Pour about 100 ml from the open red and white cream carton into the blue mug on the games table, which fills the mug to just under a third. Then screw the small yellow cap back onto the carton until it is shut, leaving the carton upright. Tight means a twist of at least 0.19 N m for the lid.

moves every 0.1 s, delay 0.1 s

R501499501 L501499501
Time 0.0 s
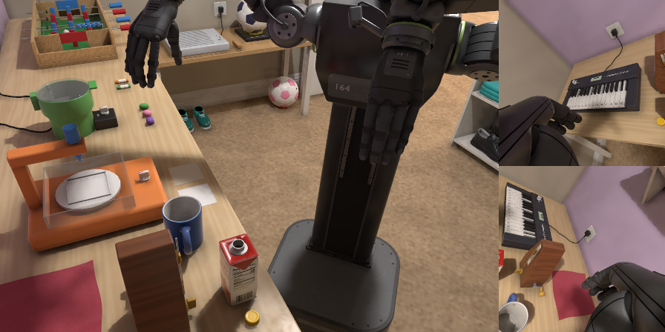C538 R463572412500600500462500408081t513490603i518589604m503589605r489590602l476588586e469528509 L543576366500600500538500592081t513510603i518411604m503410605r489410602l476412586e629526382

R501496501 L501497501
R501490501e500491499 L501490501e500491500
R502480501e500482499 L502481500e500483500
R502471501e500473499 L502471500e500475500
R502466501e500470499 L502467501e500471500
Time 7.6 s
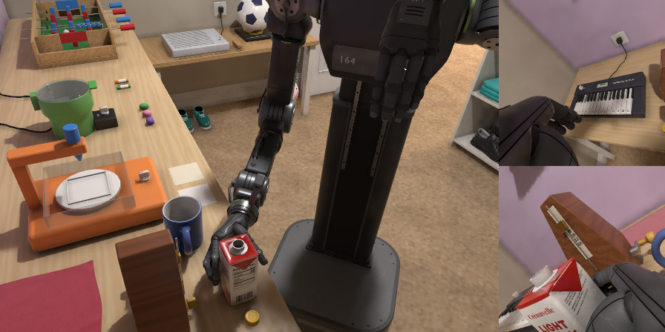C538 R496645364538517409408500462074t513497605i518583605m503583605r490583602l477579590e520634484 L544559366500600500538500592081t513510603i518411604m503410605r489410602l476412586e629510382

Rt500505500i500495500m500495500r500495500l500495501
Rt500506500i500495500m500495500r500495500l500491501
Rt500505500i500495500m500495500r500495500
Rt500505500i500495500m500495500r500495500l500499501
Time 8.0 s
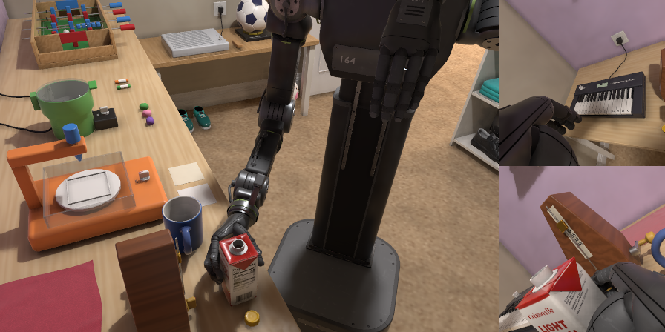C538 R496645364538517409408500462062t513503604i518577605m503577605r490577602l477572591e520634484 L544559366500600500538500592081t513510603i518411604m503410605r489410602l476412586e629510382

Rt500505500i500495500m500495500r500495500
Rt500505500i500495500m500495500r500495500l500502500
R500498501t500499500i500495500m500495500r500495500l500501500
R501492502t500501500i500499500m500499500r500495500
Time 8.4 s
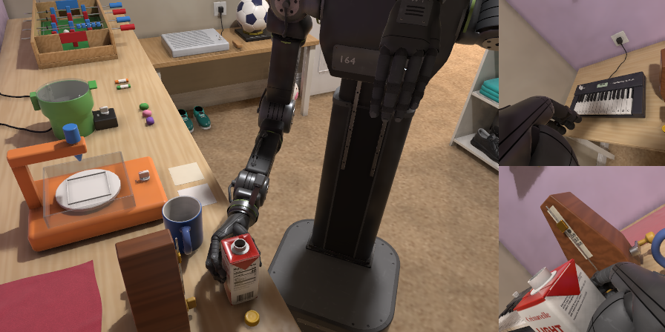C538 R496645364538517409408500462053t513506604i518572605m503572605r490572602l477573592e520634484 L544559366500600500538500592081t513510603i518411604m503410605r489410602l476412586e629510382

R504484506t501514500i500495500m500498500r500499500
R507472516502500495500t502528496i500490499m500496499r500498500e497499517
R509465528504500490500t503535492i500484498m500492498r500497500l500499500e496498528
R509469540506500484500t504532493i500483498e494496537
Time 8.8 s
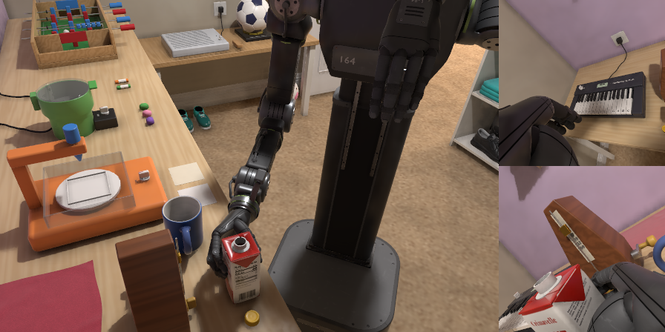C538 R497641366538517409408503462051t512509605i517571605m503572605r489572602l477574592e520634489 L544560365500600500538500592081t513510603i518411604m503410605r489410602l476412586e629510382

R508479547507500481500t504532492i500480497m500488498e493493543
R507489549508500479500e489490545
R506496549508500478500l500499500e488487545
R503499547509500477500e486485543
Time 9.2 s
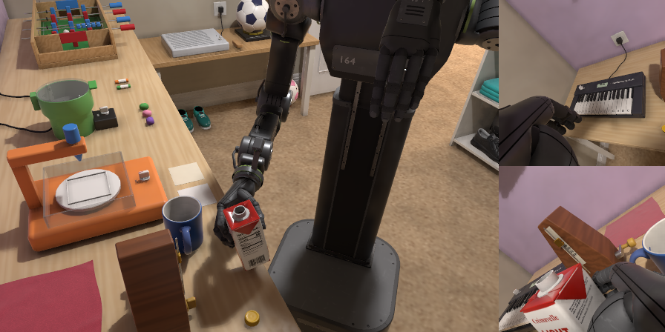C538 R499634380541517410410524464050t512509605i518571605m503572605r489572602l477573592e518632502 L544559366500600500538500592081t513510603i518411604m503410605r489410602l476412586e629510382

R500501544509500477500e484484540
R494502540509500477500e478483535
R490504535509500477500e473482530
R485504531509500477500
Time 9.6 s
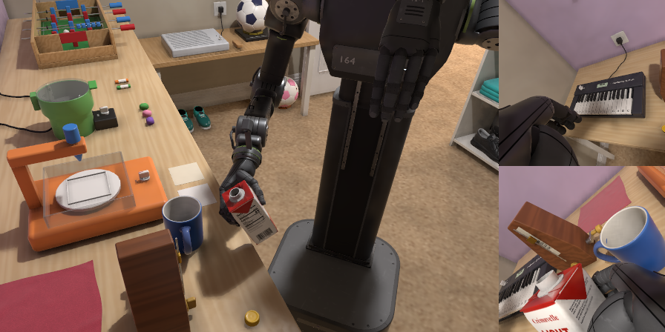C538 R499635393544515412419549468050t512509605i518571605m503572605r489572602l477572592e512627514 L544559366500600500538500592081t513510603i518411604m503410605r489410602l476412586e629510382

R482505527509500477500
R481504522508500479500
R481504518507500482500
R484503514506500485500
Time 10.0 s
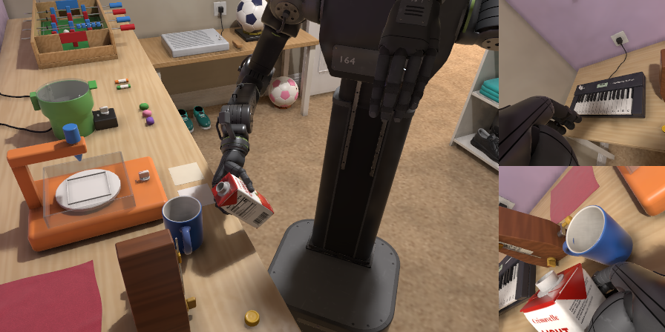C538 R494636401548512413433569473050t512510605i518571605m503572605r489572602l477572592e502621520 L543559366500600500538500592081t513510603i518411604m503410605r489410602l476412586e629510382

R487503511505500489500
R492501507503500493500
R496500504502500496500
hold
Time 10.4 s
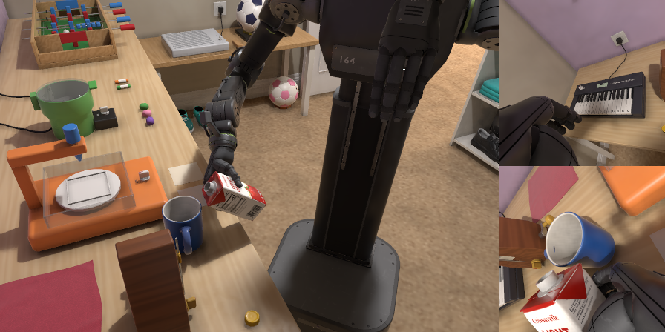C538 R490638405549511414442578477050t512510605i518571605m503572605r489572602l477572592e497617522 L543559366500600500538500592081t513510603i518411604m503410605r489410602l476412586e629510382

hold
hold
hold
R499496499502499496500
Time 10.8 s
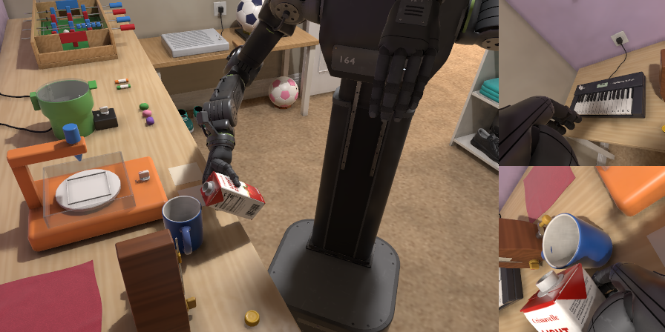C538 R489638405549511414443579477050t512510605i518571605m503572605r489572602l477572592e497617522 L543559366500600500538500592081t513510603i518411604m503410605r489410602l476412586e629510382

R496492498504499492500
R492488496506498487500
R490486496508498483500
R491486496508498481500t503534491i499479497m501487498l500499500
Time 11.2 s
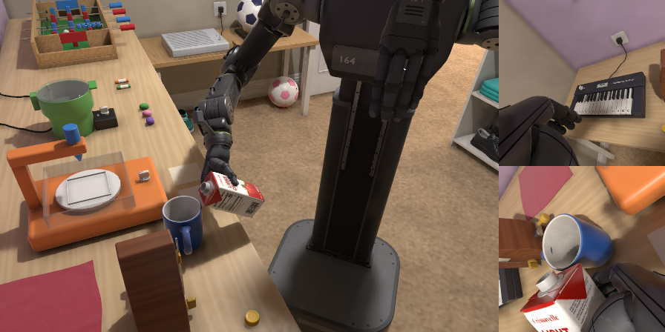C538 R488636404551510415450585480050t512510605i518571605m503572605r489572602l477572592e491616520 L543559366500600500538500592081t513510603i518411604m503410605r489410602l476412586e629510382

R492487497508499480500
R494489498508499481500
R497491499507499483500
R498493499506499486500
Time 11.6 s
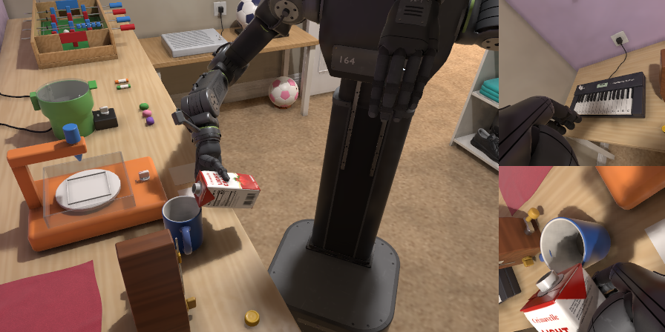C538 R485632403554507416470594488049t513510605i517571605m503572605r489572602l477572592e484613516 L543559366500600500538500592081t513510603i518411604m503410605r489410602l476412586e629510382

R499496500505500489500
R499497500504500492500
R499498500503500493500
R500498500502500494500
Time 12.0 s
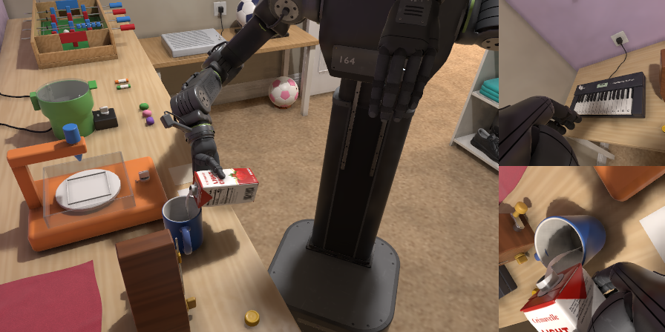C538 R485631403555504417481598493049t513510605i517571605m503572605r489572602l477572592e482613514 L543559366500600500538500592081t513510603i518411604m503410605r489410602l476412586e629510382

R500498500502500495500
R500498500502500495500
R500498500502500496500
R501498500502500496500
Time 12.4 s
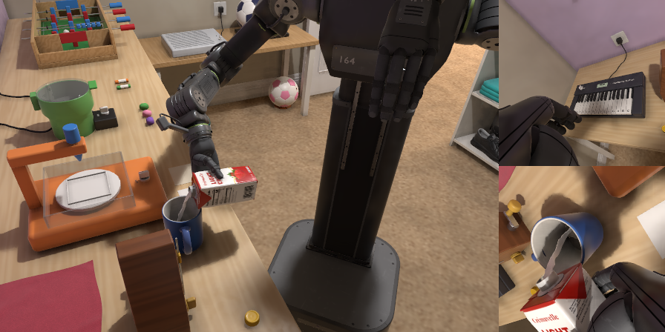C538 R484631402555503417487599495049t513510605i517571605m503572605r489572602l477572592e481613513 L543559366500600500538500592081t513510603i518411604m503410605r489410602l476412586e629510382

R501498501501500497500
hold
R501498501
hold
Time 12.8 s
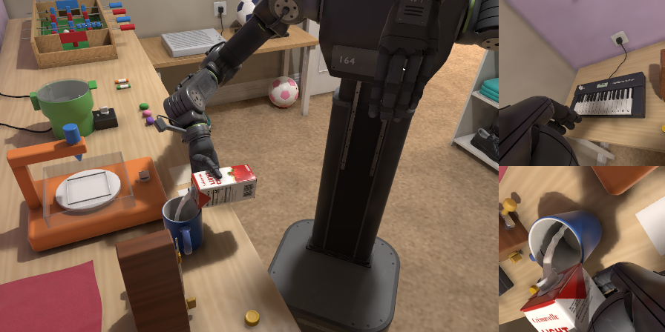C538 R484630402555502417490599496049t513510605i517571605m503572605r489572602l477571592e481613513 L543559366500600500538500592081t513510603i518411604m503410605r489410602l476412586e629510382

hold
hold
hold
hold
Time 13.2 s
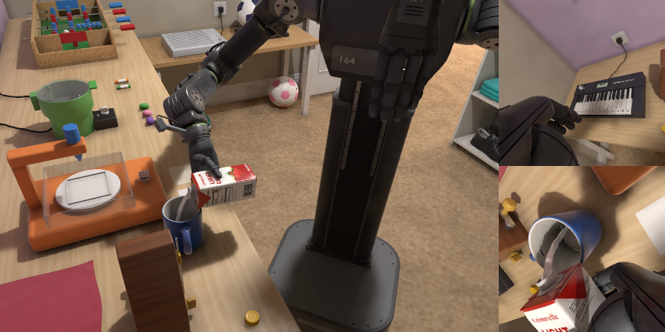C538 R484630402555502417491599496049t513510605i517571605m503572605r489572602l477571592e481613513 L543559366500600500538500592081t513510603i518411604m503410605r489410602l476412586e629510382

hold
hold
hold
hold
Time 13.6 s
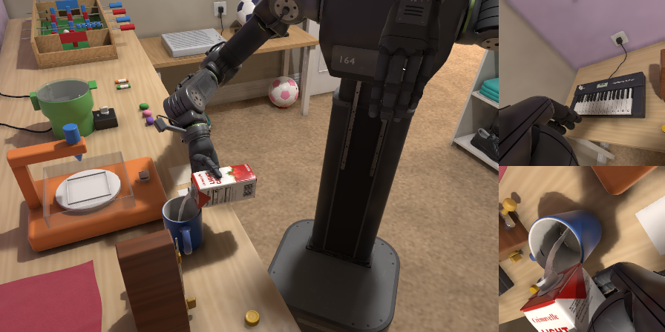C538 R484630402555502417491599496049t513510605i517571605m503572605r489572602l477571592e481613513 L543559366500600500538500592081t513510603i518411604m503410605r489410602l476412586e629510382

hold
hold
hold
hold
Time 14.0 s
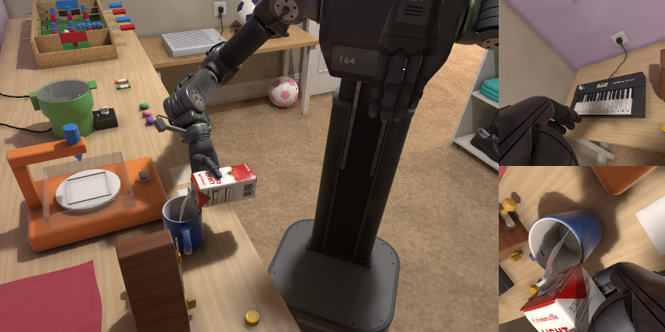C538 R484630402555502417491599496049t513510605i517571605m503572605r489572602l477571592e481613513 L543559366500600500538500592081t513510603i518411604m503410605r489410602l476412586e629510382

hold
hold
hold
hold
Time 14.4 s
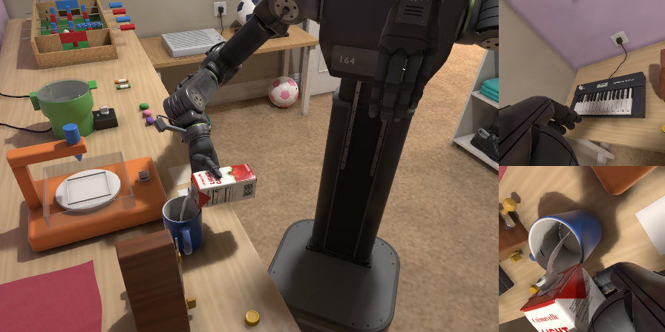C538 R484630402555502417491599496049t513510605i517571605m503572605r489572602l477571592e481613513 L543559366500600500538500592081t513510603i518411604m503410605r489410602l476412586e629510382

hold
hold
hold
hold
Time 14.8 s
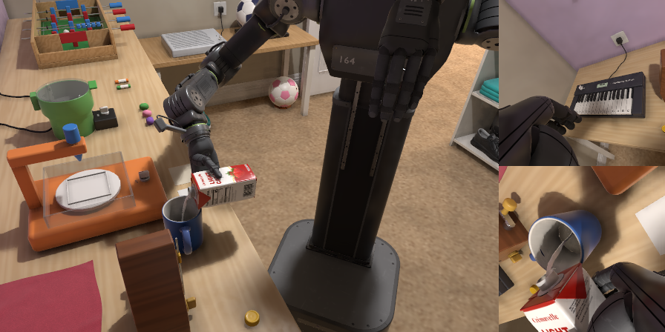C538 R484630402555502417491599496049t513510605i517571605m503572605r489572602l477571592e481613513 L543559366500600500538500592081t513510603i518411604m503410605r489410602l476412586e629510382

hold
hold
hold
R502500501498500505500
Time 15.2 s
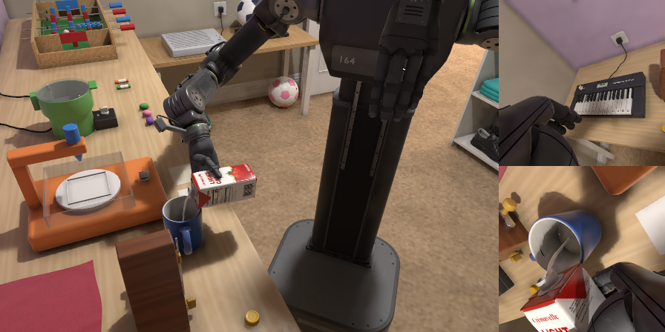C538 R484630402555502417491599496049t513510605i517571605m503572605r489572602l477571592e481613513 L543559366500600500538500592081t513510603i518411604m503410605r489410602l476412586e629510382

R503501501496500511500
R505502502494500516500
R505503502493500519500
R505503502492500519500e509501510
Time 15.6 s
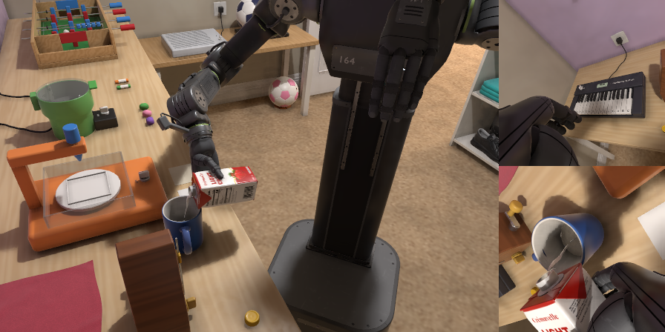C538 R485631402555505417480598492049t513510605i517571605m503571605r489572602l477571592e483613515 L543559366500600500538500592081t513510603i518411604m503410605r489410602l476412586e629510382

R504504502493500518500
R503502501494500513500
hold
hold
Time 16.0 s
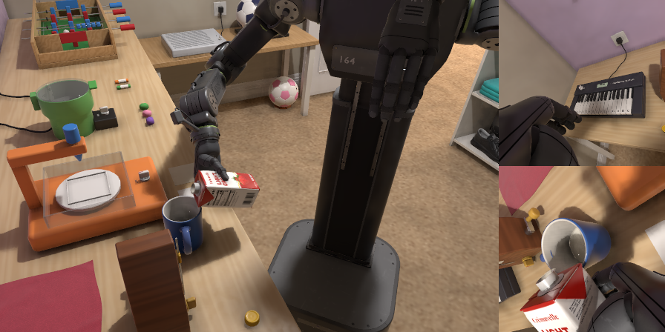C538 R485633403554509416462591485049t513510605i517571605m503571605r489572602l477571592e485613517 L543559366500600500538500592081t513510603i518411604m503410605r489410602l476412586e629510382

R502499501
hold
hold
hold
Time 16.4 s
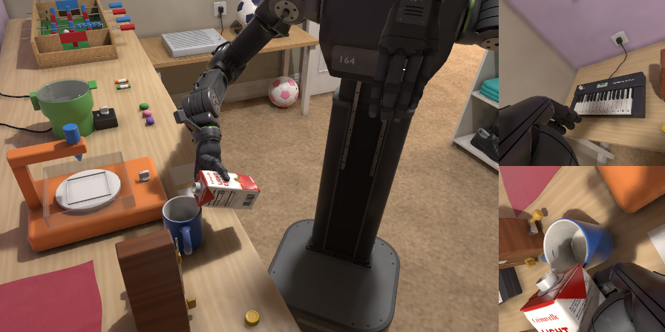C538 R486633403554508416461591484049t513510605i517571605m503571605r489572602l477571592e486614518 L543559366500600500538500592081t513510603i518411604m503410605r489410602l476412586e629510382

hold
hold
hold
hold
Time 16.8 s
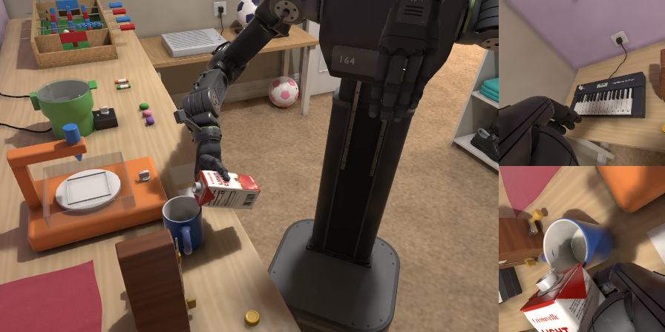C538 R486633403554508416461591484049t513510605i517571605m503571605r489572602l477571592e486614518 L543559366500600500538500592081t513510603i518411604m503410605r489410602l476412586e629510382

hold
hold
hold
hold
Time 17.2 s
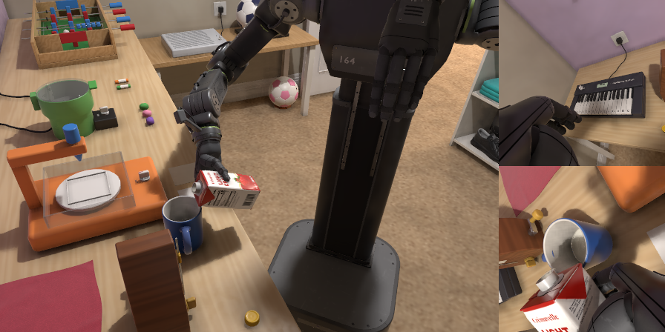C538 R486633403554508416461591484049t513510605i517571605m503571605r489572602l477571592e486614518 L543559366500600500538500592081t513510603i518411604m503410605r489410602l476412586e629510382

R503501501499500504500 L497507499500502500500e497499501
R505503502497500508500 L493515497500505500500e493498501
R510506502495500514500 L486527493500508500500e488504496
R513507501493501518500 L482536491500511501500e485512489
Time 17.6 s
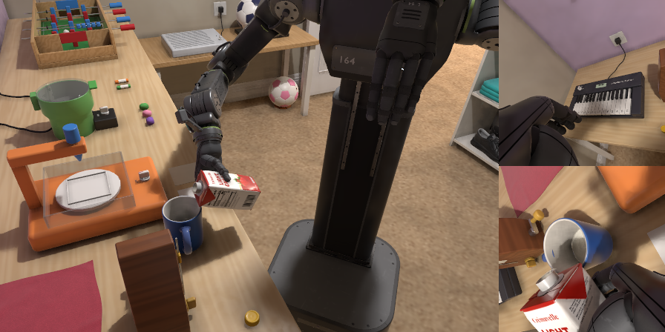C538 R486633403553510416457589483049t513510605i517571605m503571605r489572602l477571592e488614519 L542562365500600500541500591081t513510603i518411604m503410605r489410602l476412586e627510382

R516506497492501520500 L478544489500513501500e483524482
R519504494491500521500 L477547488500515501500e482531479
R522503490491500522500 L476548487499515501500
R524501487491500522500 L476548487499515501500
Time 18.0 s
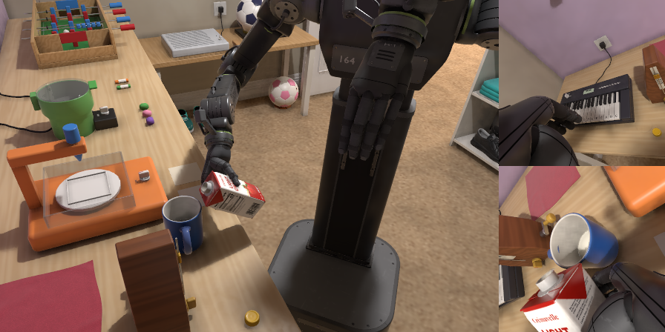C538 R491636402550514415439576476049t513510605i517571605m503571605r489572602l477571592e497619519 L535575361500600501553499585081t513510603i518411604m503410605r489410602l476412586e621517377

R523499483491500522500 L476549488499515501500
R521498479491500521500 L476548488500515501500
R517497474491500521500 L475549488500515501500e479533487
R513496470491500521500 L475549488500514501500e477531490
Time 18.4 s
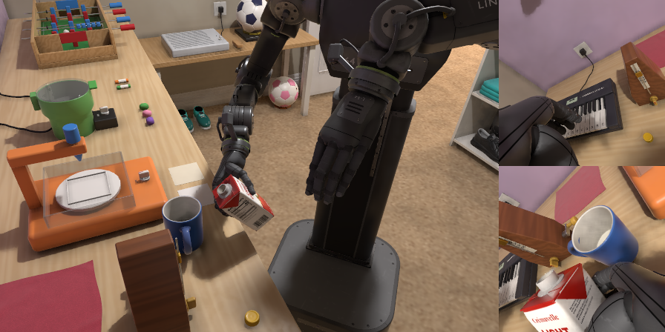C538 R497636396547517413423557470049t513509605i517571605m503571605r489572602l477571592e508625515 L527590357500600500566499575081t513510603i518411604m503410605r489410602l476412586e615528372

R509494465491500522500 L475549488499514501500e476534491
R504493462491500522500 L475548488499514501500e476534493
R501492459491500522500 L476548488499515501500
R499492457491499522500 L476548488500515501500
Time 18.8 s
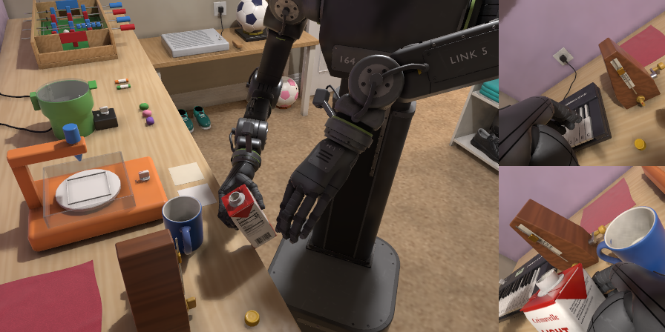C538 R500635385543519412413534465049t513509605i517571605m503571605r489571602l477571592e514631504 L519606353500600500577500564081t513510603i518411604m503410605r489410602l476412586e607538369

R497496455492499521500 L477549488500514501500
R495502456492499521500 L477550489499513501500
R494513462493500517500 L478550489499513501500
R493522471495500512500 L479550490499512501500e474542505
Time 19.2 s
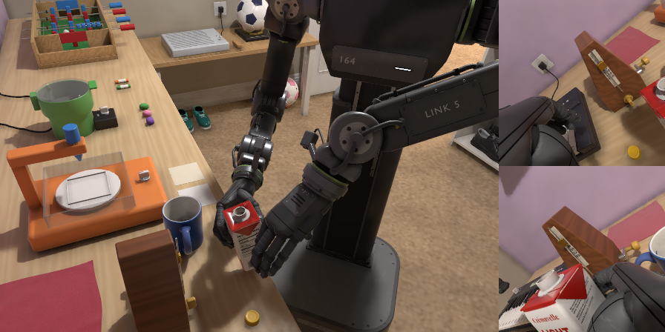C538 R498634371539520410408510462049t513509605i517571605m503571605r489571602l477571592e516634491 L511621349500600500585499552081t513510603i518411604m503410605r489410602l476412586e600550369

R494524482497500507500 L482546491499511501500
R495521491 L485540493499509501500
R496515497 L489532495499506501500
R498509500 L492524497499505501500
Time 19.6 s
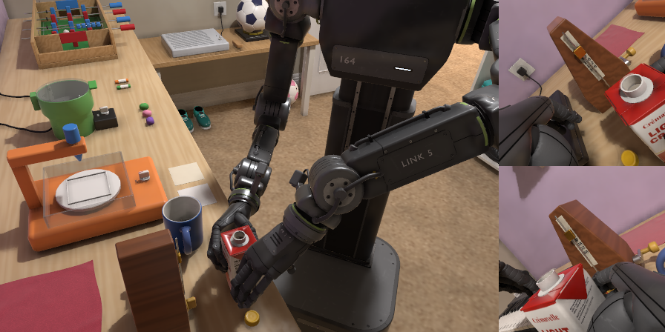C538 R496642365538520410408500462049t513509605i517571605m503571605r489571602l477571592e517634486 L506635346500600500591500541081t513510603i518411604m503410605r489410602l476412586e593562371

L496515498
hold
R501500501
hold
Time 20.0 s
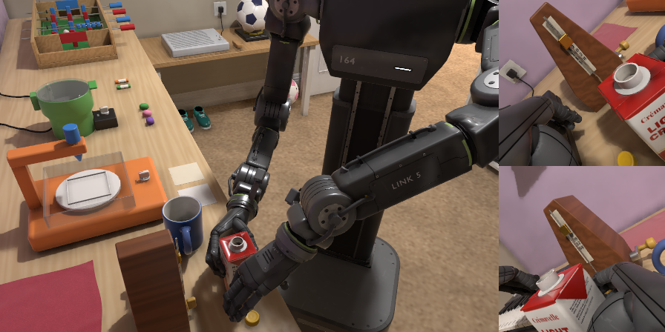C538 R496643365538520410408500462049t513509605i517571605m503571605r489571602l477571592e518634486 L504640345500600500592500538081t513510603i518411604m503410605r489410602l476412586e592566372

hold
hold
hold
L501499502
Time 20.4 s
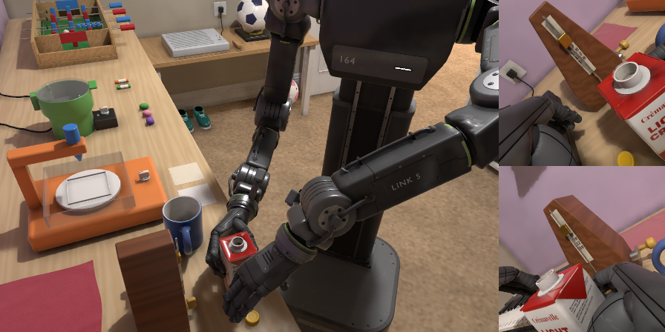C538 R496643365537520410408500462049t513509605i517571605m504571605r489571602l477571592e518634486 L504640345500600500592501538081t513510603i518411604m503410605r489410602l476412586e592566372

L501498502
hold
hold
hold
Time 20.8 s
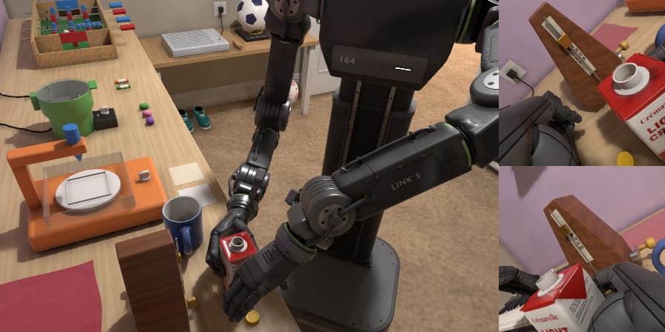C538 R496643365537520410408500462049t513509605i517571605m504571605r489571602l477571592e518634486 L504640345500600499592501538081t513510603i518411604m503410605r489410602l476412586e592566372

hold
Lr500501500
Li501500500m501500500r500517501l501507503
Li502500500r501544490l503531505
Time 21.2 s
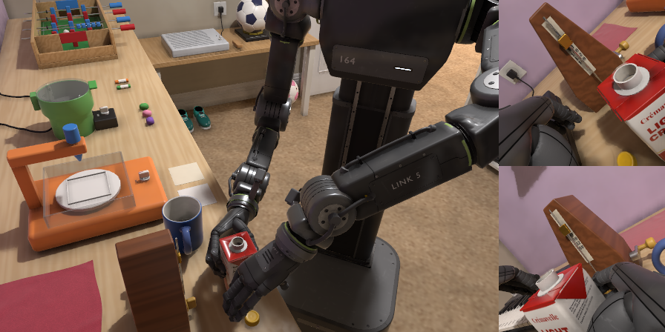C538 R496643365537520410408500462049t513509605i517571605m504571605r489571602l477571592e518634486 L504640345500600500592501538081t513510603i518411604m503410605r489411602l476412586e592566372

Lm502500500r502554464l506551489
Lr502538456l505547465
Ll504525460
Ll501504474
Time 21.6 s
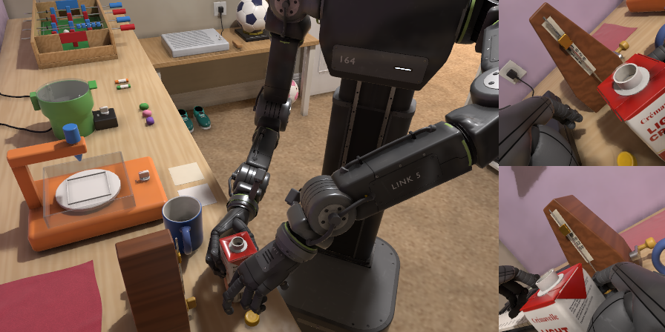C538 R496643365537520410408500462049t513509605i517571605m504571605r489571602l477571592e518634486 L504640345500600500592501538081t513510603i520411604m505410605r491467565l483467567e592566372

Ll500499493
L501501502t500498501i500505501m500503500r500500496l500499497
L500508503t500492501i500511501m500508500
L499518506t500489501i500514501m500512500
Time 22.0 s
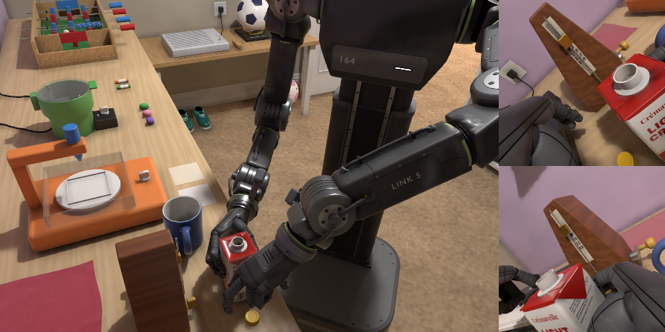C538 R496643365537520410408500462049t513509605i517571605m504571605r489571602l477571592e518634486 L504640346500600500592501538081t513510604i520414605m505412605r492467557l482467551e592566372

L497529508501500500500t500488501m500512500
L497538509t500495500i500504500m500505500
L497539508t500495500i500502500m500504500
L499536506t500493500i500503500m500503500
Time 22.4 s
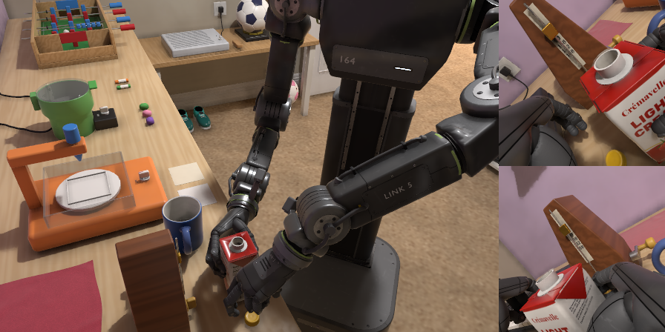C538 R496643365537520410408500462049t513509605i517571605m504571605r489571602l477571592e518634486 L503649348500600501592500538061t513498605i520426606m505424605r492467555l482467550e589574375

L500527503t500498500i500501500m500502500
L501520502t500493500i500503500m500504500
Lt500501500i500499500m500501500
L501505501m500499500
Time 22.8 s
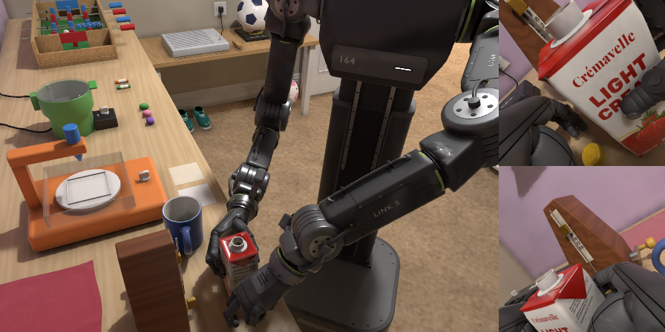C538 R496643365537520410408500462049t513509605i517571605m504571605r489571602l477571592e518634486 L502658348500600501592500538052t513492605i520428606m505427605r492467555l482467550e587580378

Lm500499500
Lt500502500m500499500
hold
hold
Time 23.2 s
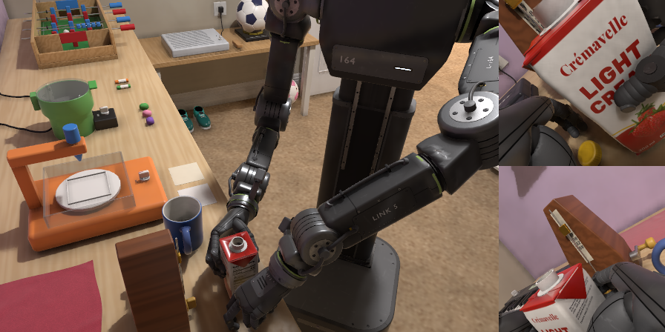C538 R496643365537520410408500462049t513509605i517571605m504571605r489571602l477571592e518634486 L502659348500600501592500538056t513495605i520427606m505426605r492467555l482467550e587580378

Lt500496500i500504500m500505500
hold
Lm500505500
Lt500496500i500504500m500505500
